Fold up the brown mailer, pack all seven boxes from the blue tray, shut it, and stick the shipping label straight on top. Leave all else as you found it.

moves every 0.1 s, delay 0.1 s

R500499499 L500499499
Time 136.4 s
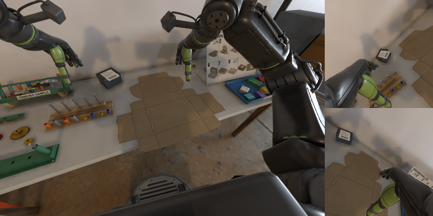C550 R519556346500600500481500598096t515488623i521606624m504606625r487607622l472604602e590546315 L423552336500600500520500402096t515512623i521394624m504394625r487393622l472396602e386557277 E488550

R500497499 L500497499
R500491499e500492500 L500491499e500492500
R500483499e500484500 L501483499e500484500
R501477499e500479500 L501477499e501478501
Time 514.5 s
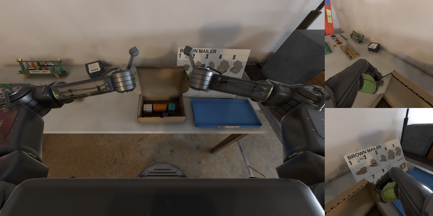C555 R532593362466576555585500553000t517539623i522552626m504550625r488550620l473549609e599564299 L463593360530576557588501453000t516459624i521447626m504448624r488449620l472451610e399564300 E500555

R491499497500504500500 L510499497499496500500
R490499497500503500500 L510499497499497500500
R490499497499503500500 L510499497500497500500t502473487i497525489m501504498r500501500e512498508
R490499497499503501500 L510499498500497500500
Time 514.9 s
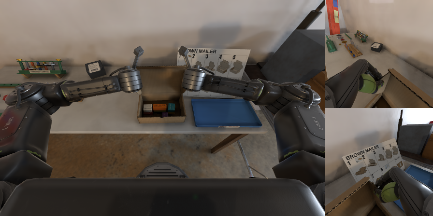C555 R530593361470576557588500547000t518539623i522552626m504549624r488550620l473549609e595564301 L465593359526577559591501460000t517460624i521446627m504449624r488449620l472451610e403565302 E500555

R490498497500503501500t501527487i497479491m501494497r500499500 L510498498499498500500
R492499498 L509499498499499499500
Li497524489m500501499r500501500
hold
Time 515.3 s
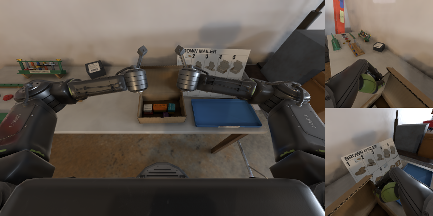C555 R529593361472576559591500542000t519538624i521553626m505548624r488549620l473549609e591565304 L466593359522577560594500465000t518461624i522447627m505450623r488450620l472451610e407565305 E500555

Rt499527487i498478490m500495497r500499500 L505499499500503500500
L504499499
Lt499472486m500501500r500501500
hold
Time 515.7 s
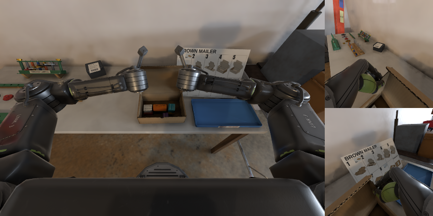C555 R529593361472576559591500542000t518538624i521553626m504548624r488548620l473549609e591565304 L467593359522576560593501464000t517460624i521446627m505450623r488451620l472451610e407565305 E500555

Rt498526488i498479490m501496498r500499500 Lt499474487m499500500
Rt498524489i498480491m500497499 Lt499476489i498523490m499500501r500501500e502505500
Rt497522490i498481492 Lt498477490m500499501e503512499
Rt496521491i497482492m500498499 Lt498478491i498522491e504516498
R495499495501498500500 L505499495501503500500t497480491m500502498
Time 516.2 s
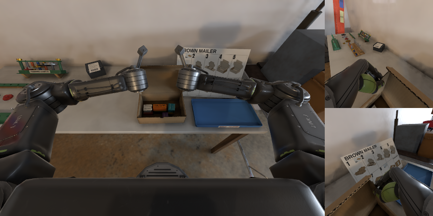C555 R529593361472576559591500542000t518538624i523553627m504548624r488547620l473549609e591565304 L466593359522577560594500465000t518461624i522446627m504449624r488452620l472451610e408569304 E500555

R495501490503497500500t495520491e501499499 L506501490503503500500i497521491
R494503487504496500500i493484493m500499500 L507503487504504500500t496481492
R493503487505496500500 L508503487505504500500
R494504487505496500500t494520492i496482493m500500501 L507504488505504500500
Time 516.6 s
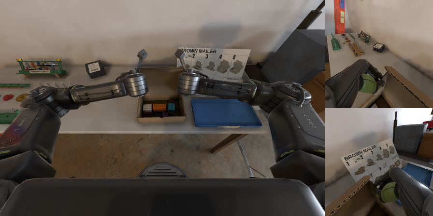C555 R528594358472574561590499543000t519538624i524553627m504547624r488547620l473549609e592565303 L467594356523574563593502464000t518461624i522446627m504451622r488452620l472451610e407571303 E500555

R496505488504496500500t497518493i502480492m501497499 L506505489504504500500
R496506488504496501500m501497498 L505506489504504501500
R496507488504496501500 L505505489505504501500t495481492
R496506488504496500500t493518492i498481492m500499499 L505506488504505500500
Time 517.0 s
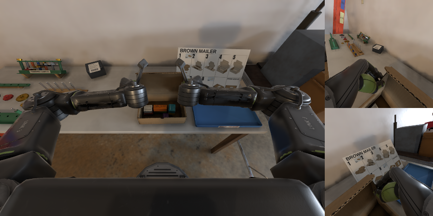C555 R528595354471569566589495545000t519538624i521554627m505548625r488547620l473549609e593568302 L467596352524569568592506462000t518461625i523446627m504451622r488452620l472451610e406573302 E500555

R495507489504496500500 L505507489504505500500
R494507489505496500500t491518492i495482492m500497498 L505507489504504501500
R494507488505495500500i492484494 L506508489504505501500
R495507489505495499500e503511495 L506509490504505501500
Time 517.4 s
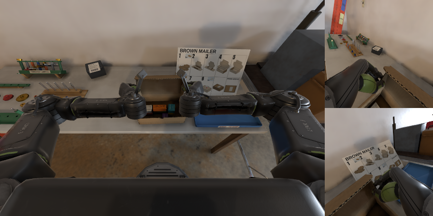C555 R528598350469563571588491546000t520538624i523554627m505547623r488547620l473549609e595572300 L467598348525563574591510461000t519462625i523445627m504451622r488452620l472451610e404577300 E500555

R496509490504496499500i498481492e502514494 L506509491504504501500e499513494
R496511490504496500500e502515493 L507510491504504501500e500519491
R496511490504496500500e502515493 L507510491503504501500e500523487
R496512490503497500500e501515493 L506511492503504501500t493481492i496521491e500523487
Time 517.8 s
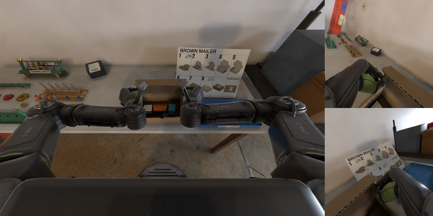C555 R528600346468557575587487547000t518538624i520555627m504548624r488547620l473549609e596577297 L468601344526557578591514460000t519462625i523445627m504451622r488452620l472451610e404584296 E500555

R496512491503497500500t492517493i499480492m500495498e500515493 L506510492504504501500e500517489
R496510493502497499500e500511494 L506508494e500511493
hold
R493502500500497500500t488519492i493482493m501500500
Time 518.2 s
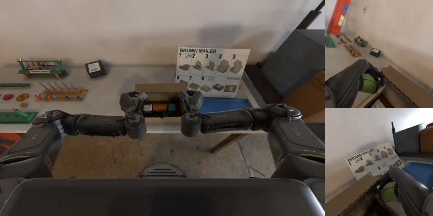C555 R529603343468553578587484546000t521537624i527554627m504544622r488547620l473549609e596582295 L467603342526553581590516460000t519462625i524444627m504451622r488452620l472451610e404589293 E500555

hold
hold
Rt492518492i500479491m500495497
Ri501478490 L506501500499503501500
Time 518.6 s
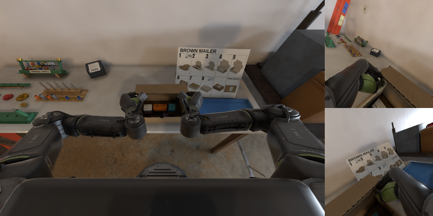C555 R528603343467553579587484547000t516537624i518554626m505549624r488547620l473549609e596582295 L468603342526553581590516460000t518462625i524445627m504451622r488452620l472451610e404589293 E500555

R497503499t492518492i501479491
Ri498480492 L506502499
hold
R495504498501497500500 L506503499501504501500
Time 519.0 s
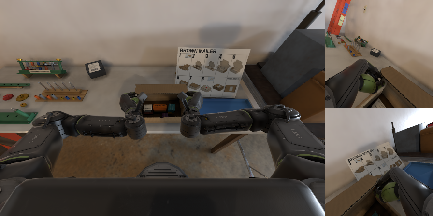C555 R528604343467553578587484547000t518538624i522555627m505548624r488547620l473549609e596582295 L468603342526553581590516460000t518462625i524445627m504451622r488452620l472451610e404589292 E500555

R495505496504497500500e499509496 L506506497503504501500e499506494
R495508494505498499500i496481492m500498499e498514493 L505509495505504501500t493482492e499511491
R494509493506497499500e498515492 L505511493506504501500e499512490
R494509492507496499500e500513491 L505511493506504501500e499512490
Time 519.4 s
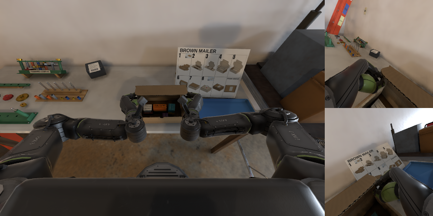C555 R529606342468548582588482545000t521537624i528554627m505546623r488547620l473549609e596587292 L467605340527547584590519461000t518462625i524444627m504451622r488452620l472451610e403592289 E500555

R493509492507496499500i491485494e500513491 L506511493505504502500e500512489
R493509493507496499500e499512491 L506512493505504502500e500511489
R495509493507496499500i493482493e500512490 L506512493506504502500e500511489
R496511494507497499500i497480491m500496498e500512490 L505512494506504502500e500511489
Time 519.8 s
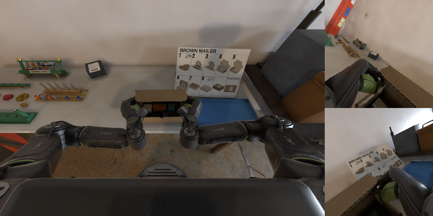C555 R528609339467540585587478544000t518537624i523555627m505547623r488547620l473549609e596591289 L467608338527540588589523462000t518462625i524444627m504451622r488452620l472451610e403596285 E500555

R497512494507497499500t492517493i499477490m500494497e500512490 L505512495505503502500e500510489
R497512494506497499500e500511489 L505511495505503502500e501509489
R497512495506497499500i500478491e500511489 L505512495506503502500e501509489
R495512495506497499500e499511490 L505512495506503501500e501509490
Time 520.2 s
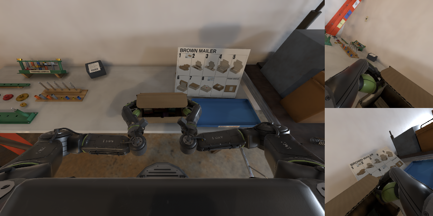C555 R529613337466530589586472542000t517537624i522555627m504547624r488547620l473549609e596597283 L467613335528530591589529464000t517462625i524445627m504451622r488452620l472451610e403602279 E500555

R495512495507497499500i497480492e498511490 L504512495505503502500e501509490
R494508496505497499500e498508493 L504510497504503502500e501507492
L505506498
Rt488519492i492482493m500499500
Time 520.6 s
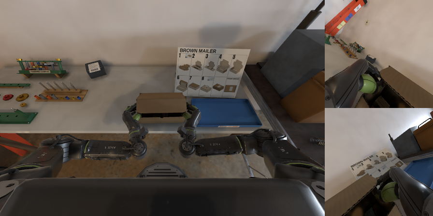C555 R529617336466523591586469540000t520537624i527554627m504545622r488547620l473549609e596600279 L467616334528521594588533466000t518462625i524444627m504451622r488452620l472451610e403605276 E500555

R493500500 Lt494482493i495523491
Ri495480492m500498499
Rt493517493i501477490m501494497
Ri500478491m501494496
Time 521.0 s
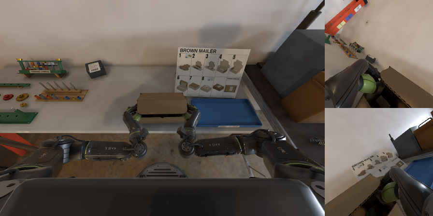C555 R529617336466522591586468540000t517537624i522555627m504547624r488547620l473549609e596600280 L467616334528521593588532466000t517463625i523446627m504451622r488452620l472451610e403605276 E500555

Rt491518492i496480492m501497498
Rt496516494i497482493 Lt496483493i496519492
Rt496507497i499491497m500498499 Lt498492497i498509497
Rt499499500i501500500m499500500 Lt499500500i499499500
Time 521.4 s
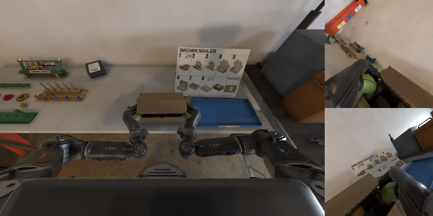C555 R529617336466522591586468540000t519537624i523556627m505547623r488547620l473549609e596600279 L467617334528522593588532466001t519464625i526447627m504451622r488452620l472451610e403605276 E500555

Rt499497500i500502500m499502500r500503500l500503500 Lt498501500i498497501m500497500r500497500l500497500
Rt499495500i500505500m500505500r500505500l499505500 Lt498504500i500497500m500495500r500495500l500495500
Rt498487500i500511498m500514501r500517501l500518500 Lt498512499i500488499m500486502r500488501l499484501
Rt497484500i499516497m500518501r500522502l500523500 Lt498515499i498483497m500481502r500484501l499480500
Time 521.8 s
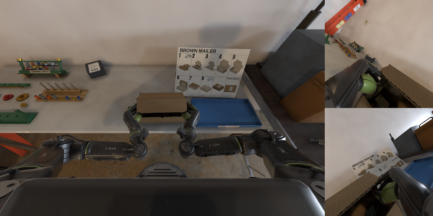C555 R528617335465523591585468541009t519532624i523563628m504550623r488551620l472553609e595601280 L468617334530522593588533464008t517467625i524440628m504447622r488448620l473447610e403605276 E500555

Rt497491500i499514496m500515502r500517501 Lt498510500i497489494m500486502l500486500
Ri498507498m501512501r499509500 Li497492496m500491501r500490500l501493499
Ri499498500m500509501 Li499499500m500496501r500492500l501494499
R501499499i499495501m500504500 Li500502502
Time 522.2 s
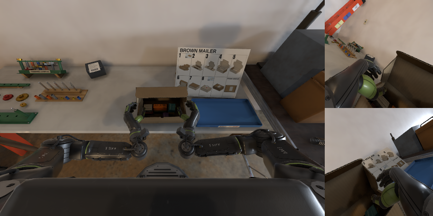C555 R527617336464523590585468542038t515521624i521577624m504570625r488572621l473574609e596600280 L469617334530523593587533464037t515479625i521425623m504429625r488432621l473429610e403605276 E500555

R505498492r500501500e505502492 L496498492l500497500e495503490
R510497482e512505482 L491497481e489507476
R517496478498499498500e521501474 L482495476497501503500e479502468
R524494479496497494500e530494469 L473493478494502506500e469492466
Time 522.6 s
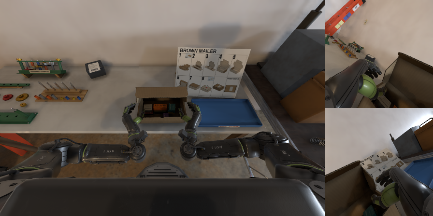C555 R530617332464523590585468542037t515521624i521573625m504573625r487573621l473575609e598601276 L467617330530523592587533463036t515479625i521427625m504428625r488428621l473425609e401606271 E500555

R527493488494495491500e535484471 L468493487491503508500e464483468
R527494499491494489500e534474480 L467494497488504510500e464474475
R525494506490494488500 L469494505487505511500
R523494508490494488500 L473495508487505511500
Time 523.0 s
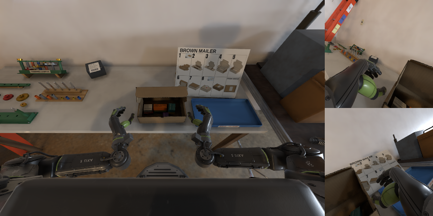C555 R542615327462539584576462552037t515521624i521572625m504573625r487573621l473575609e615591264 L452615325530542585580538453036t515479625i521428625m504428625r488427621l473425609e383595258 E500555

R518493510490494488500 L478496511487504512500
R514491512490494488500 L483495513487504512500
R510490514490494487500 L487496516487504511500
R506489515490494487500 L489497517486504511500
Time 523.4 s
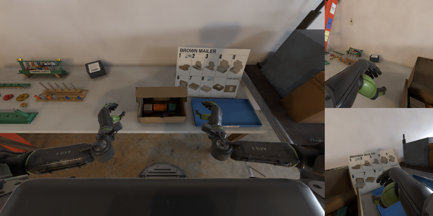C555 R549613331463556574565458563037t515521624i521572625m504573625r487573621l473575609e622581262 L444614329527560575570541442036t515479625i521428625m504428625r488427621l473425609e377585257 E500555

R503488517490494488500 L491497519486504512500
R501488517489494488500 L493498519487504511500
R501491512493495491500 L496498513491503508500
R500495505497498496500 L498498505
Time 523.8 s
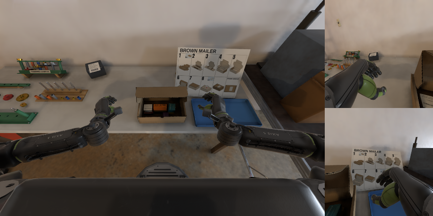C555 R551608338470574560549458577037t515521624i521572625m504573625r487573621l473575609e624571265 L439614337519579558559538428036t515479625i521428625m504428625r488427621l473425609e375578262 E500555

R500498500 L500499500
hold
hold
hold
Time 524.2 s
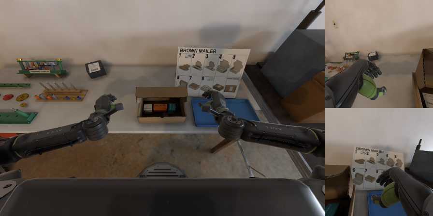C555 R551608338471576558548459578037t515521624i521572625m504573625r487573621l473575609e624571265 L439614337518581556557538428036t515479625i521428625m504428625r488427621l473425609e375578263 E500555

hold
R500500500
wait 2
R500494504498498497500t500497500i500503500m500503500r500503500l500503500 L499499506496502503500t500501499i500498500m500498500r500498500l500498500
R500488509495497494500t500488500i500512500m500512500r500512500l500512500 L497498513492503507500t500513499i500487500m500486500r500486501l500487500
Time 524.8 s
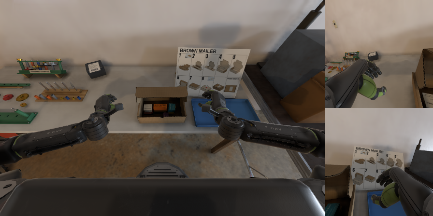C555 R551607339471577557546459579038t515521624i521573625m504573625r487574621l473576609e624571266 L439614338517582554556537426037t515479625i521427625m504427625r488427621l473425609e375578263 E500555

R501484512492496491500e499484512 L496497519489504509500t500525500i500475500m500475500r500475500l500480497e504492518
R501482514491495490500e499482514 L496498521487504511500t500529499i500471499m500476501r500475501l500479494e506491521
R500481515491494489500 L497497522488506511500m500480499r500483499l500486495
R499480515491494489500 L499497521489508510500t500510498m500489499r500491499l500492497
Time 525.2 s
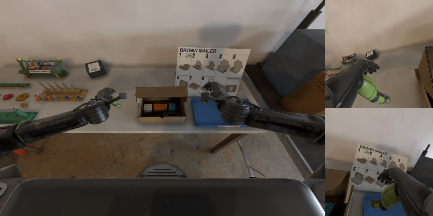C555 R551601344478586547536463585060t515510624i521584625m504584625r487584621l473586609e624565269 L437613345508591540547532418092t515506624i521398625m504402626r488401622l473402605e376575269 E500555

R498479514492495490500 L500498519492512509500r500494499l500496498
R497478513492495490500 L501499518495515508500l499497499
R491475510492494489500 L503500515497516506500
R484473507493494490500 L505500513499517504500
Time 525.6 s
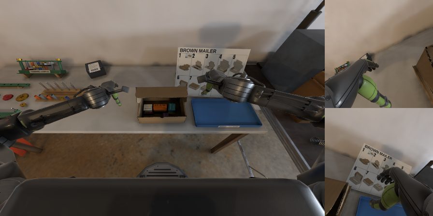C555 R550592350491594532521471593060t515509624i521584625m504584625r487585621l473587609e620558279 L438614354502596528523527406096t515512623i521395624m504394625r488393621l472396602e378572275 E500555

R479474504495494492500e481483527 L504500512499518504500
R476476500497495494500 L504501512500518503500
R474477497498496496500 L505501511500517502500
R473478496499497497500 L506501510500517502500
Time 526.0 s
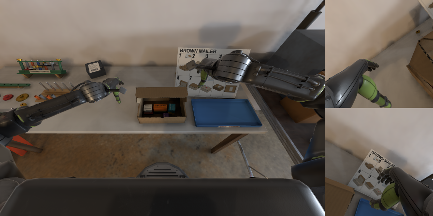C555 R540582350498597526511475596060t515509624i521584625m504584625r487585621l473587609e612552290 L440615360504597526496526404096t515512623i521395624m504394625r488393621l472395602e378569274 E500555

R472480495499497497500 L506500511501518502500
R471483494499496498500 L506501511501518502500
R470486493500496498500e476488519 L505501510501518502500e501497504
R469490492500497498500 L506501510501518501500e502491507
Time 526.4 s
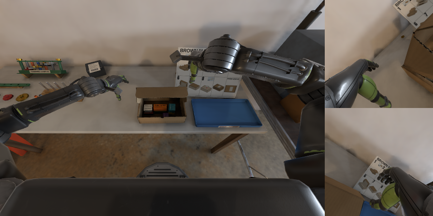C555 R529575349500597524506476597060t515509624i521584625m504584625r487585621l473587609e604548297 L443616364508597525472526408096t515512623i521395624m504394625r488393621l472395602e378568276 E500555

R468495492501498499500 L506501510501518501500e503488510
R468498492501498500500 L506501511501518501500
R468501491501497500500 L507502510501518502500
R467501490 L508500510501518502500
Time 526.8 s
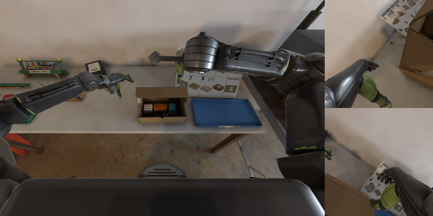C555 R513573345500597526501474597060t515509624i521584625m504584625r487585621l473587609e589545307 L446617370513596523445526421096t515512623i521395624m504394625r488393621l472395602e380563281 E500555

R467502490501498500500 L509501509501518501500
R469504491501498500500 L510503509501518501500
R472508493501498501500e474501508 L513503508501518501500
R477511495 L515503508501518501500e518512516
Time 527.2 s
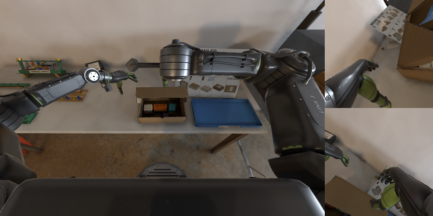C555 R499575342499596527499473596060t515509624i521584625m504584625r487585621l473587609e576545312 L450618374517596520426526439096t515512623i521395624m504394625r488393621l472395602e386565287 E500555

R484512497 L516504507501518501500e520512518
R491511499 L519504507502518500500e523512518
R497508499 L523508504501519499500
L527506504502518499500
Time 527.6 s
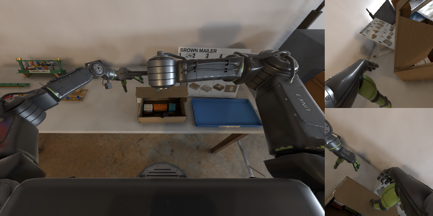C555 R494581341499596527499473596060t515509624i521584625m504584625r487585621l473587609e571547313 L459621377523596516412527462096t515512623i521395624m504394625r488393621l472395602e396571295 E500555

L531512502501518498500
L534512501501518498500
L537514500501517498500
L537513499501516498500
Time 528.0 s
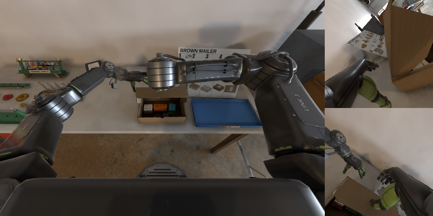C555 R494581341499596527499473596060t515509624i521584625m504584625r487585621l473587609e571547313 L473627378529595510406530487096t515512623i521395624m504394625r488393621l472395602e412576303 E500555

L534513495501514498500
L530513491501510498500
L521512488501505499500
L513508488500502500500
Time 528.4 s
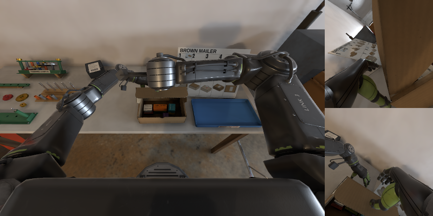C555 R494581341499596527499473596060t515509624i521584625m504584625r487585621l473587609e571547313 L486633374533594506406533502096t515512623i521395624m504394625r488393621l472395602e424580306 E500555

L506504492
R500499499 Le499498501
hold
hold
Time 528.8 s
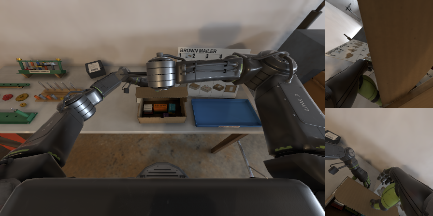C555 R494580341499596527499473596060t515509624i521584625m504584625r487585621l473587609e571547313 L487634373533594506406533503096t515512623i521395624m504394625r488393621l472395602e423580306 E500555

hold
hold
hold
R501498498
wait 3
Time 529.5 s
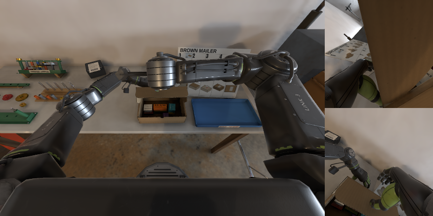C555 R494580341499596527499473596060t515509624i521584625m504584625r487585621l473587609e571547313 L487634373533594506406533503096t515512623i521395624m504394625r488393621l472395602e423580306 E500555

hold
hold
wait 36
R500508498
R501516497
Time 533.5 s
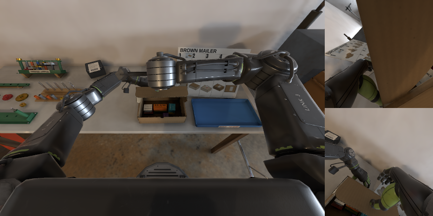C555 R494580341499596527499473596060t515509624i521584625m504584625r487585621l473587609e571548313 L487634373533594506406533503096t515512623i521395624m504394625r488393621l472395602e423580306 E500555

R501516495
R501512493
R500512491
R500514490
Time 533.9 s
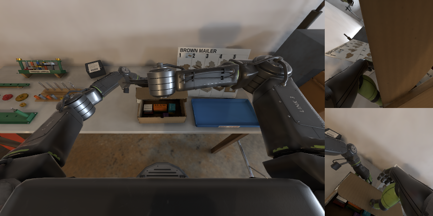C555 R494587339499596527499473596060t515509624i521584625m504584625r487585621l473587609e571552313 L487634373533594506406533503096t515512623i521395624m504394625r488393621l472395602e423580306 E500555

R501514490501500500500
R501514490502500500500
R501515491503500500500t499500500
R500515493503500500500t499500500
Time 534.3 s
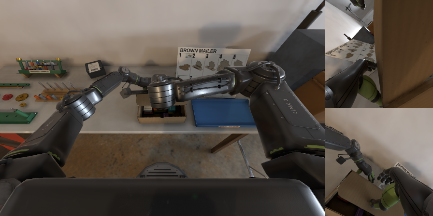C555 R494594335499596529499471596060t515509624i521584625m504584625r487585621l473587609e570556313 L487634373533594506406533503096t515512623i521395624m504394625r488393621l472395602e423580306 E500555

R500514495503500500500
R500513497503500500500
R501512498504500500500e499504500
R501513499504500500500
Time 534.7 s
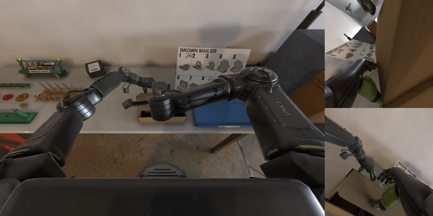C555 R494600334499594533499467594060t515509624i521584625m504584625r487585621l473587609e569559313 L487634373533594506406533503096t515512623i521395624m504394625r488393621l472395602e423580306 E500555

R500512500503500500500
R500511502503500500500 Li500499499
R501510503
R501510503502500500500
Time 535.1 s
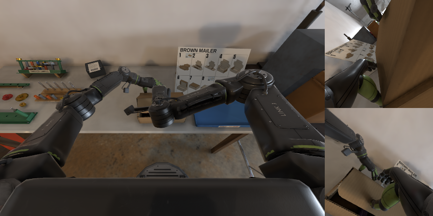C555 R494604334499593537498463593061t514508624i521584625m504584625r487585621l473587609e569562313 L487634373533594506406533502096t515512623i521396625m504394625r488393621l472395602e423580306 E500555

R501510503502500500500 L501499499i500497499
R501509504502500500500t500503500
R501507503502500500500t501503500 Li501496498
R501506502502500500500t501504500 Li501496499
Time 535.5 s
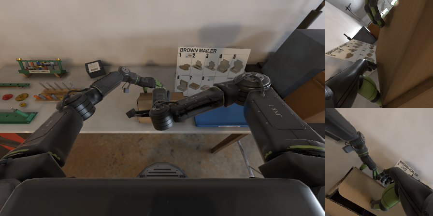C555 R494608336499592539498461592062t515507624i521584625m504584625r487585621l473587609e569564312 L487634373533594506406533502096t515512623i520396625m504394625r488393621l472395602e423580306 E500555

hold
hold
Rt501504501 Li502497499
hold
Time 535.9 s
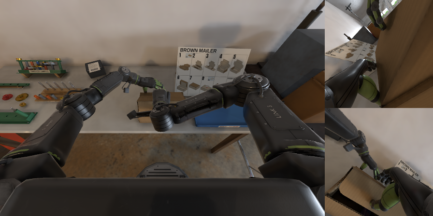C555 R494610336499592540498460592062t515508624i521584625m504584625r487585621l473587609e569564312 L487634373533594506406533502096t515512623i520394624m504394625r488393621l472395602e423580306 E500555

hold
Rt501505500
hold
hold
hold
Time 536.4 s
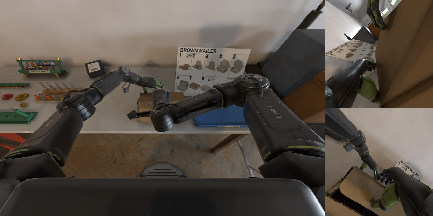C555 R494610336499592540498460592060t515509625i521584625m504584625r487585621l473587609e569564312 L487634373533594506406533502096t515512623i521394624m504394625r488393621l472395602e423580306 E500555

Li502499500
hold
hold
Li503500500
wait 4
Rt500505500
Li502498499
hold
hold
Li501498499
Li501497499
hold
hold
